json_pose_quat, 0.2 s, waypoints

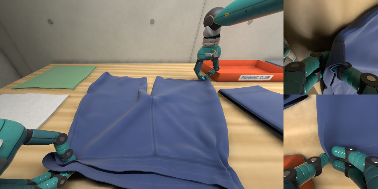R 527 -491 30, -7 -16 -98, 48 86 -17, 1, tips 0 -9 143, 12 9 145, -12 9 145. L 326 72 34, 16 -44 -88, 78 -49 39, 0, tips 0 7 146, 12 -3 147, -12 -5 147. Base. Head -21 35. Camera 190 -31 259, 76 -29 -57, -36 -93 0
{"right": {"position": [0.527, -0.491, 0.030], "rotation": [0.013, -0.249, -0.965, 0.086], "gripper": 0.001, "thumb": [0.000, -0.009, 0.143], "index": [0.012, 0.009, 0.145], "middle": [-0.012, 0.009, 0.145]}, "left": {"position": [0.326, 0.072, 0.034], "rotation": [0.240, 0.864, 0.442, -0.030], "gripper": 0.000, "thumb": [0.000, 0.007, 0.146], "index": [0.012, -0.003, 0.147], "middle": [-0.012, -0.005, 0.147]}, "base": [0.000, 0.000, 0.000], "head": [-0.365, 0.611]}

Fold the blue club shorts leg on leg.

{"right": {"position": [0.526, -0.491, 0.032], "gripper": 0.033, "thumb": [0.000, -0.026, 0.145], "index": [0.012, 0.025, 0.147], "middle": [-0.012, 0.026, 0.147]}, "left": {"thumb": [0.000, -0.025, 0.124], "index": [0.012, 0.023, 0.131], "middle": [-0.012, 0.020, 0.132]}, "head": [-0.362, 0.611]}
